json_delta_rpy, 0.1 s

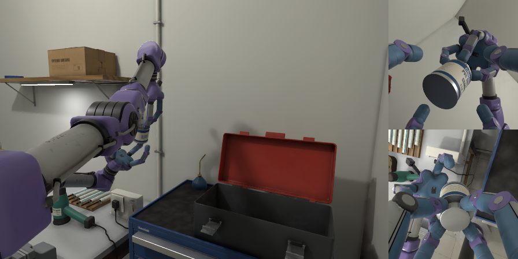R 779 10 1320, 19 30 -94, -60 -72 -35, 37, tips 0 -24 178, 28 0 178, 0 33 178, -29 1 179. L 786 53 1250, 10 -60 79, 7 80 59, 123, tips 0 72 178, 71 0 179, 0 -71 179, -71 0 179. Camera -38 -531 1433, 92 35 -15, 36 -93 1

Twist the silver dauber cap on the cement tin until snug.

{"right": {"grip": 0.11}, "left": {"position": {"x": 0.7, "y": -5.2, "z": 2.8}}}
